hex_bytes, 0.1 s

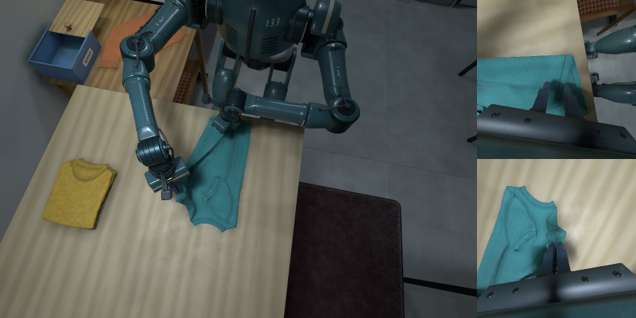R -160 778 172, 13 96 -23, -88 1 -48, 4. L -25 824 422, -19 97 14, 61 0 80, 26. Base. Camera 884, 4 94 33, 100 -4 0

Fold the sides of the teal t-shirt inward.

800800800800800800FFF7E980183D7FE7F17F0C7B800800800
